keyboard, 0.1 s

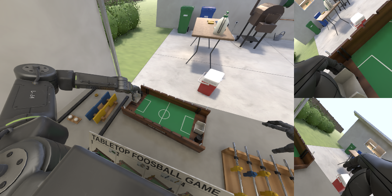R 478 384 139, 1 91 41, 3 -41 91, 81, tips 13 -10 103, 18 89 104, 3 89 105, -11 90 102, -24 88 86. L -75 511 467, 0 100 0, -48 0 -88, 53, tips 12 -6 104, 19 -72 105, 5 -72 105, -9 -35 47, -18 -35 43. Base. Camera 581, 0 75 66, 100 0 0

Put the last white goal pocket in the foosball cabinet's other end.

L> f1 i1 x15
